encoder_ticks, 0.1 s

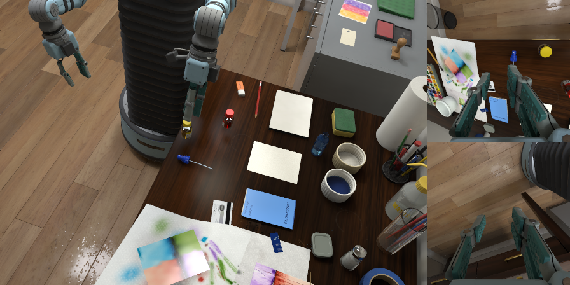R joints 45 -3 62 13 -106 -60, 503 -126 798, 0 26 -97, -91 39 10, 44. L joints 70 10 44 7 -93 83, 632 296 953, 37 0 -93, -93 0 -37, 29. Torso joints 297. Camera 1280 483 1712, -60 -11 -79, -31 95 11
2559,2008,2753,2197,845,1366,44,2848,2162,2547,2125,989,2987,29,297

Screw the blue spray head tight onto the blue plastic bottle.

2560,2009,2752,2198,845,1365,44,2846,2162,2550,2124,989,2990,29,297
